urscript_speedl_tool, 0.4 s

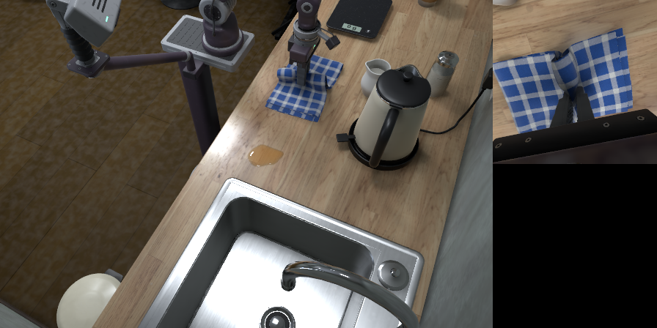R 119 856 840, 0 100 0, -44 0 -90, 9. Camera 1807, -4 84 54, 100 5 0

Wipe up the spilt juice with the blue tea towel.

speedl(in_tool([0.001, 0.094, -0.185, 0.00, 0.00, 0.00]), a=5)
rq_move(245)
